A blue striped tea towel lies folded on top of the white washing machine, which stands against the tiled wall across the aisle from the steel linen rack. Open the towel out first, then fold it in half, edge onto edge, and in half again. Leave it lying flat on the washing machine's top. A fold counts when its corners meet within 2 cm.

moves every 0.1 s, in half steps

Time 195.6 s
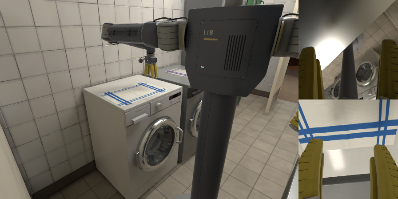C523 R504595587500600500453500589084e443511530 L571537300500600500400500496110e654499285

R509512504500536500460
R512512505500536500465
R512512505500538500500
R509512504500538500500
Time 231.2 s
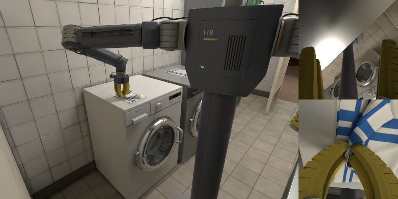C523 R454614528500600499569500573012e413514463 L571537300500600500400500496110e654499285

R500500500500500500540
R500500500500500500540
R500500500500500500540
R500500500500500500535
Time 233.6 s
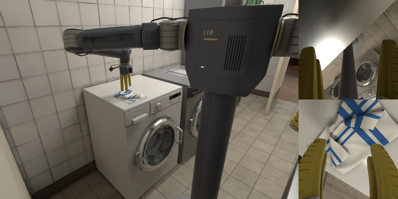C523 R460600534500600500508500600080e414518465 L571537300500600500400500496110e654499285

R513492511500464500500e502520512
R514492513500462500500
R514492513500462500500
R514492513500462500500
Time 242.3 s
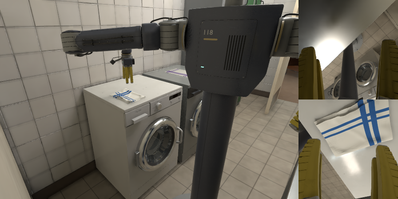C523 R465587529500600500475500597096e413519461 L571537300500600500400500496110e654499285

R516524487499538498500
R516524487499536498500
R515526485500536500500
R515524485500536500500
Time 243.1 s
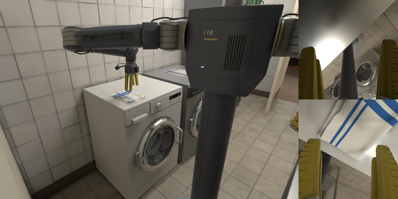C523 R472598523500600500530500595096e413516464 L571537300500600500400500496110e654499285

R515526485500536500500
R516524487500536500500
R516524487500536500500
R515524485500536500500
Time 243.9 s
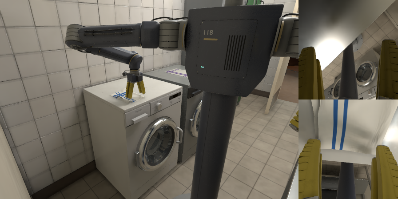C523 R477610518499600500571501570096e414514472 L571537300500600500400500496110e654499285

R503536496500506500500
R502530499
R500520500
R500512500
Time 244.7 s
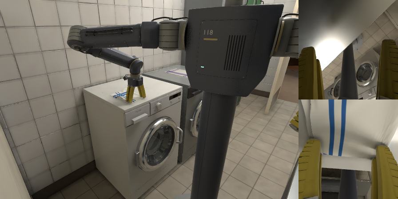C523 R478616518499600500572501569097e415516476 L571537300500600500400500496110e654499285

R500506500
R499506503500498500500
R500506504500494500500
R500506509499488498500
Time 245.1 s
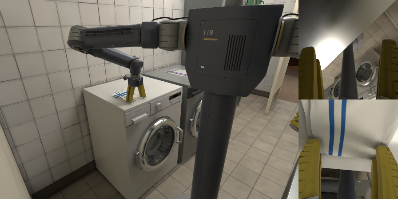C523 R478616518499600500570501571097e415516476 L571537300500600500400500496110e654499285

R499506512499480498500
R499506516500472500500
R501506520500466500500
R501506522501462497500
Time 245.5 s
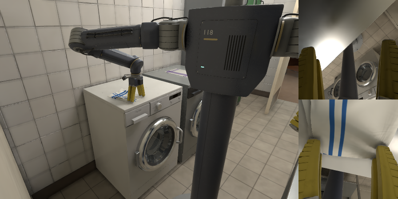C523 R478616522499600500554501584097e415518477 L571537300500600500400500496110e654499285

R501506522501460497500
R502506521500460500500
R503506523500460500500
R501504522502460499500
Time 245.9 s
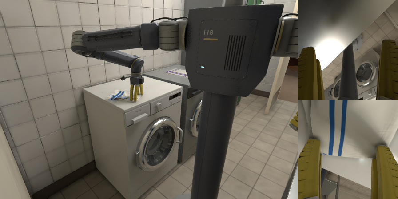C523 R478616527499600500528501596097e416521479 L571537300500600500400500496110e654499285

R501506522501460497500
R501506522501460497500
R501504522502462499500
R501506522502462499500
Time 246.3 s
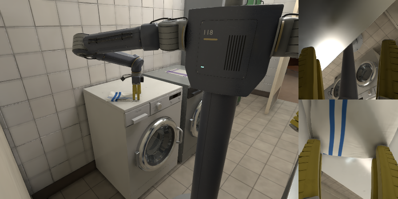C523 R479616531499600500500500600097e417524481 L571537300500600500400500496110e654499285

R501506524502460499500
R501506524502460499500
R502506521502460499500
R501504522502460499500
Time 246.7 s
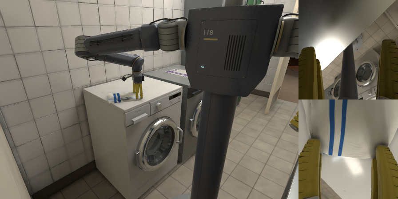C523 R479616536500600499472500596097e418527483 L571537300500600500400500496110e654499285

R501504522502460499500
R501506522502462499500
R501504522503462501500
R498504517503462501500
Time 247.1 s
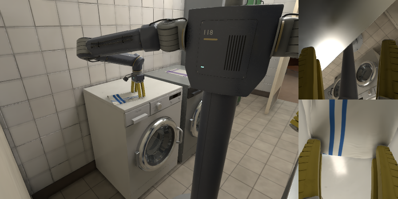C523 R479616540499600500447500585097e419529486 L571537300500600500400500496110e654499285

R491504509502464499500
R480504497502470499500
R464504478503480501500
R449506459503488501500
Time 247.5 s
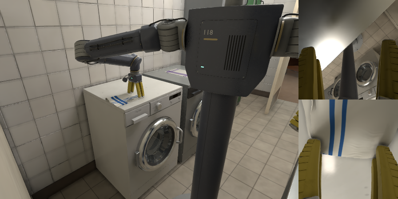C523 R474616538500600500432500574097e418532480 L571537300500600500400500496110e654498285

R437506441
R428506432
R423506428501498502500
R423506428
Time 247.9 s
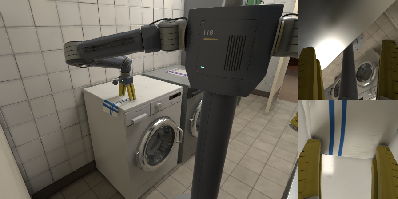C523 R460616524500600500431500572097e415531459 L571537300500600500400500496110e654498285

R426506428
R432506436
R442506447
R459506461
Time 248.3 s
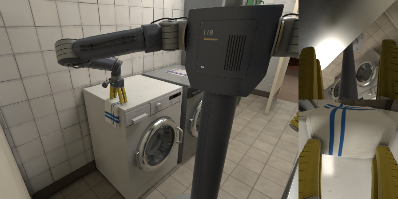C523 R448616513500600500431500572097e415527440 L571537300500600500400500496110e654498285

R473504474
hold
R500506500
R514506513
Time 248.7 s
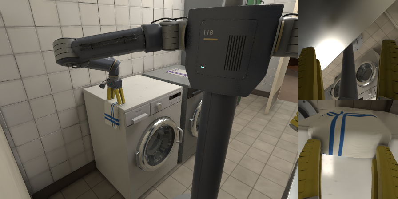C523 R446616511500600500431500572097e415526436 L571537300500600500400500496110e654498285

R528504528
R543504543
R555504552
R563504559
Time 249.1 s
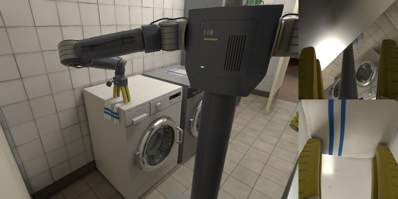C523 R455616520500600499431500572097e414529447 L571537300500600500400500496110e654499285

R566504565
R567504566
R567504566
R569504565
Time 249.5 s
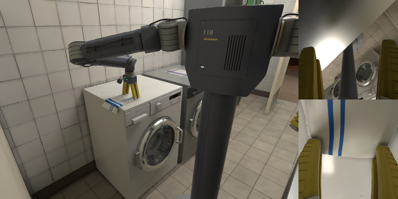C523 R469616533500600499431500572097e416532468 L571537300500600500400500496110e654499285

R568504564
R561504560
R553504553
R543504543
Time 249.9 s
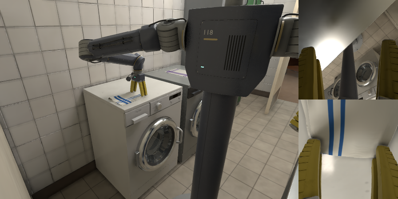C523 R482616545500600499431500573097e420531489 L571537300500600500400500496110e654499285

R529504530
R516506517
R506506508
hold
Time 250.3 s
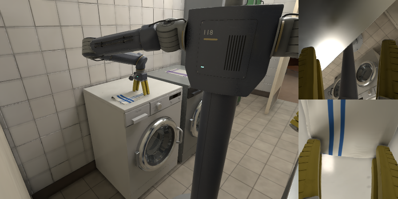C523 R485616548500600499431500572097e422530496 L571537300500600500400500496110e654499285

hold
hold
R500490500502500499513
R496478497503498501500
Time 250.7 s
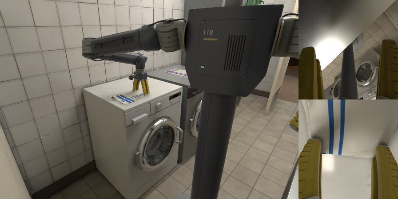C523 R485615548500600500431501573096e422530495 L571537300500600500400500496110e654498285

R490460485503498501500
R481440472
R469430455
R460428442
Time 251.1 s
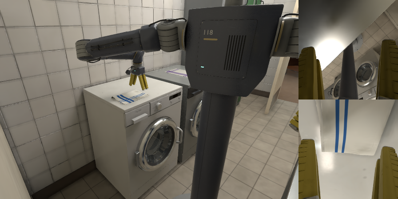C523 R480602541500600501431499572110e419531484 L571537300500600500400500496110e654498285

R454426434
R453426432
R454430434
R457436439
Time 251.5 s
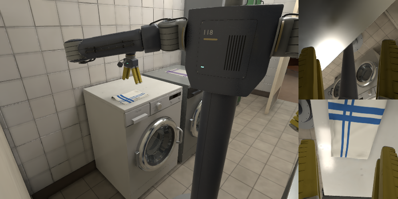C523 R470586527500600502431499572110e414528463 L571537300500600500400500496110e654498285

R468452453
R480468470
R490484485
hold
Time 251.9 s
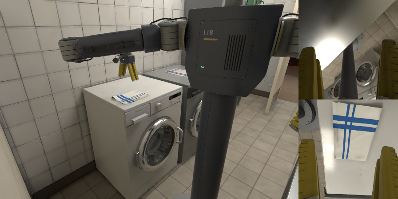C523 R466580522500600501431499572110e414525453 L571537300500600500400500496110e654498285

R500500500
hold
hold
hold
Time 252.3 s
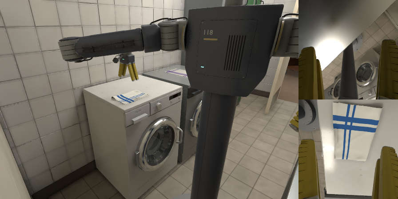C523 R466580522500600501431499572110e414525453 L571537300500600500400500496110e654498285

hold
hold
hold
hold
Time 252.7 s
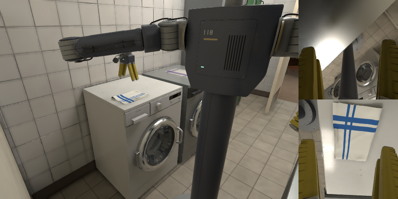C523 R466580522500600501431499572110e414525453 L571537300500600500400500496110e654499285

done
